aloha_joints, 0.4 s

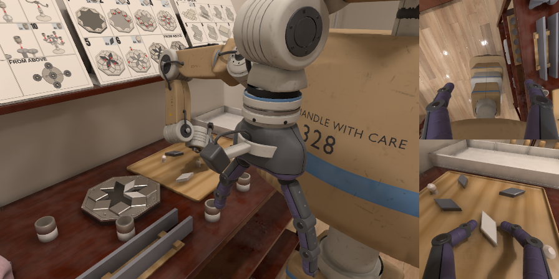R joints 37 89 -113 111 -72 -31 6, -151 -604 783, -71 -38 -60, -47 88 0, 42, tips 0 -30 146, 0 29 146. L joints 125 -14 -89 87 -84 32 -76, 283 -32 1032, 0 0 -100, 0 -100 0, 126, tips 0 75 146, 0 -74 147. Torso joints 469. Base. Camera 513 140 1276, -59 -70 -40, -77 64 1
[2.173, -0.253, -1.552, 1.520, -1.460, 0.559, -1.331, 1.00, 0.000, 0.075, 0.146, 0.000, -0.074, 0.147, 0.641, 1.545, -1.980, 1.941, -1.255, -0.539, 0.103, 0.34, 0.000, -0.030, 0.146, 0.000, 0.029, 0.146, 0.469, 0.000, 0.000, 0.000]

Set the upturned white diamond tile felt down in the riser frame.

[2.173, -0.252, -1.553, 1.519, -1.459, 0.559, -1.333, 1.00, 0.000, 0.075, 0.146, 0.000, -0.074, 0.147, 0.674, 1.934, -2.090, 2.056, -0.705, -0.513, -0.452, 0.34, 0.000, -0.030, 0.146, 0.000, 0.029, 0.146, 0.469, 0.000, 0.000, 0.000]
